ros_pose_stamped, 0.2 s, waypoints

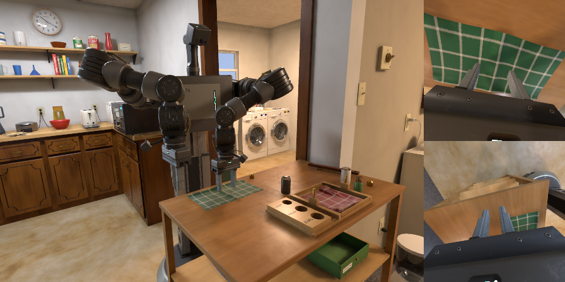R 540 -213 991, 0 0 -100, -98 -20 0, 22. L 408 7 890, 0 0 -100, 24 -97 0, 58. Base. Camera 1223 -343 1273, -92 33 -21, 35 94 -4
right_pose: {position: {x: 0.5399, y: -0.2129, z: 0.9912}, orientation: {x: -0.776, y: 0.631, z: 0.000, w: 0.001}}
right_gripper: {position: 0.0217}
left_pose: {position: {x: 0.4081, y: 0.0071, z: 0.8902}, orientation: {x: 0.993, y: 0.119, z: 0.000, w: 0.000}}
left_gripper: {position: 0.0583}
base: {forward: 0.0000, left: 0.0000, turn_left: 0.000}

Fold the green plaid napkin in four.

right_pose: {position: {x: 0.5396, y: -0.2130, z: 0.9913}, orientation: {x: -0.776, y: 0.631, z: 0.003, w: 0.000}}
left_pose: {position: {x: 0.4076, y: 0.0074, z: 0.8942}, orientation: {x: 0.993, y: 0.116, z: -0.001, w: -0.001}}
left_gripper: {position: 0.0553}
